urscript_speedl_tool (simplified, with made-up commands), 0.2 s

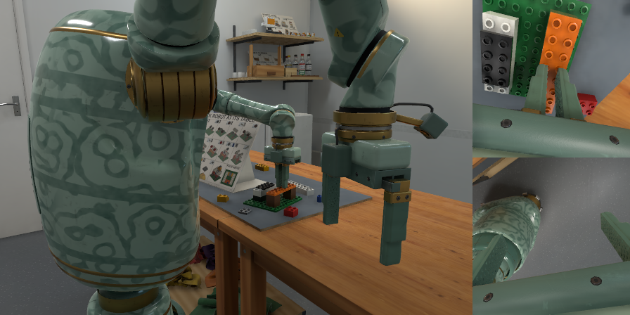R 149 181 411, 0 100 0, 29 0 -96, 110. L 143 310 1085, 0 100 0, 77 0 -64, 11. Base. Camera 386, 0 20 98, 100 1 0

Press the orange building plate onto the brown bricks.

right: speedl(in_tool([0.000, 0.000, 0.000, 0.00, 0.00, 0.00]), a=5)
right: rq_move(0)
left: speedl(in_tool([0.005, -0.004, -0.089, -0.02, -0.02, -0.09]), a=5)
left: rq_move(230)
set_base([0.000, 0.000, 0.00])
